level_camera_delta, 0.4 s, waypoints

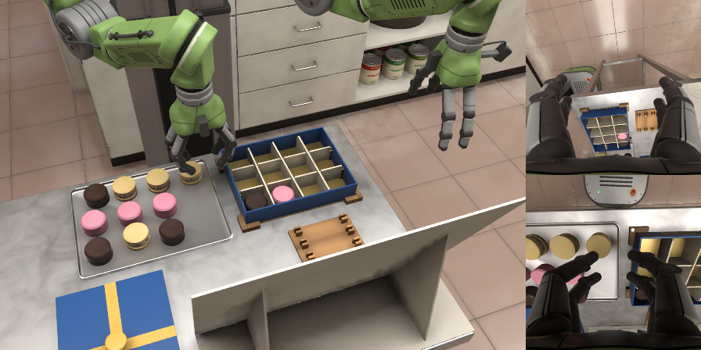R -104 678 647, 1 100 0, 94 -1 33, 40, tips 18 -28 146, 18 28 147, -18 28 146, -18 -28 146. L 322 595 684, 0 100 0, 16 0 -99, 126, tips 19 73 147, 18 -74 146, -18 -74 146, -18 74 146. Base. Camera 1630, 1 75 67, 100 -1 0

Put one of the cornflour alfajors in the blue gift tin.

R469502510501500501499t501500500i500500500m500500500r500500500 L500500500500500500500i500500500m500500500r500500500 B500500500
